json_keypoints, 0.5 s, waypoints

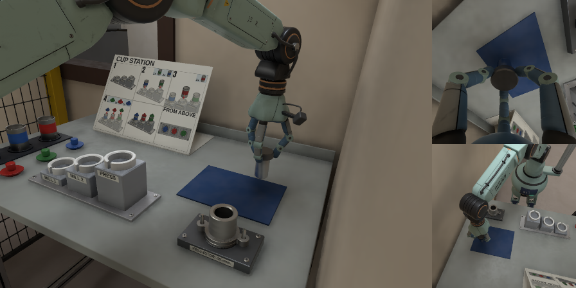R 583 -283 966, 0 0 -100, -43 90 0, 41, tips 0 -28 146, 25 16 146, -23 13 146. Camera -54 -390 1259, 86 32 -40, 36 -93 5
{"arm": {"points": [582.6, -282.3, 1086.1, 595.7, -310.0, 966.2, 569.5, -255.4, 966.0], "thumb": [0.0, -28.2, 146.3], "index": [25.4, 16.1, 146.3], "middle": [-23.0, 13.4, 145.8]}}

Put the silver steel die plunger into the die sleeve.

{"arm": {"points": [440.5, -265.7, 1138.5, 450.2, -286.5, 1018.6, 430.4, -245.4, 1018.5], "thumb": [0.0, -3.0, 134.6], "index": [-5.1, -2.4, 128.5], "middle": [6.0, -3.3, 128.1]}}
